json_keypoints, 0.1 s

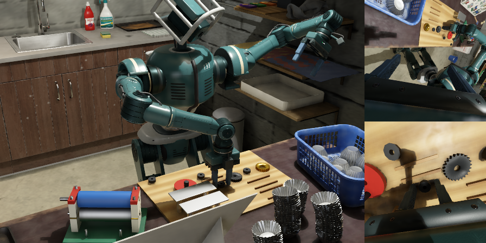R 421 -33 26, 0 0 -100, 1 100 0, 42. L 264 420 346, 10 -61 -79, -2 -79 61, 110. Base. Camera 1522 -715 851, -82 39 -42, 43 90 0
{"right": {"points": [420.5, -33.4, 146.0, 420.4, -64.2, 25.9, 420.8, -1.9, 26.1]}, "left": {"points": [252.2, 492.8, 440.1, 262.7, 368.2, 385.5, 265.5, 471.0, 306.0]}, "base": [0.0, 0.0, 0.000]}

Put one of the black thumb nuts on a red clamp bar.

{"right": {"points": [420.6, -33.6, 146.0, 420.7, -44.3, 25.9, 420.8, -22.0, 26.0]}, "left": {"points": [252.1, 493.0, 440.0, 262.5, 368.3, 385.4, 265.3, 471.2, 305.9]}, "base": [0.1, 0.1, -0.001]}
